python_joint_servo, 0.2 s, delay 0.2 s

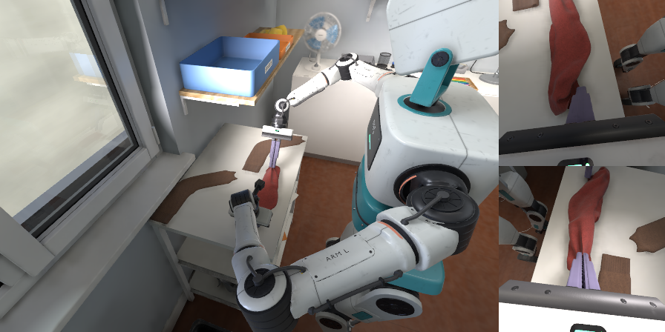R joints 87 59 -115 92 -57 50 -79, 450 -228 821, -2 53 -85, 100 4 0, 3. L joints 74 41 -101 102 -92 51 -34, 423 74 798, -1 -42 -91, -100 2 1, 0. Torso joints 375. Base. Camera 254 578 1545, 27 -70 -66, -94 -34 -2
right.servo_j([1.511, 1.028, -2.003, 1.604, -0.996, 0.875, -1.379])
right.gripper.move(0.003)
left.servo_j([1.297, 0.715, -1.756, 1.774, -1.606, 0.892, -0.593])
left.gripper.move(0.000)
torso.move(0.375)
base.move(0.000, 0.000, 0.000)

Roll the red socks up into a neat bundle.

right.servo_j([1.513, 1.026, -2.003, 1.603, -0.996, 0.878, -1.376])
right.gripper.move(0.047)
left.servo_j([1.294, 0.714, -1.757, 1.771, -1.606, 0.891, -0.594])
